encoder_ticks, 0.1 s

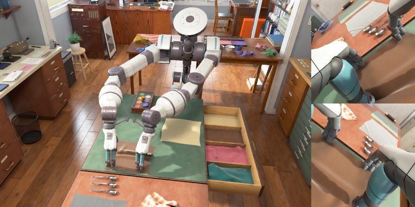R joints 113 38 -77 53 74 -55 9, 1025 -370 828, -4 0 -100, 99 12 -4, 89, tips 21 5 153, 30 111 154, 5 118 155. L joints 117 -14 -80 23 57 -58 36, 1028 -199 829, -3 1 -100, -99 10 3, 86, tips 22 -5 153, 30 -110 155, 5 -113 155. Torso joints 325. Base. Camera 1984 12 1849, -83 -12 -55, -14 99 0
3335,2481,1171,2656,2892,1419,2153,89,21,5,153,30,111,154,5,118,155,3378,1891,1134,2305,2695,1384,2461,86,22,-5,153,30,-110,155,5,-113,155,325,0,0,2048

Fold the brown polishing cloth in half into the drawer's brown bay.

3339,2517,1150,2721,2883,1429,2194,86,21,5,153,30,110,154,5,111,155,3379,1960,1090,2459,2680,1360,2558,73,22,-16,153,30,-103,155,5,-109,154,325,0,0,2048
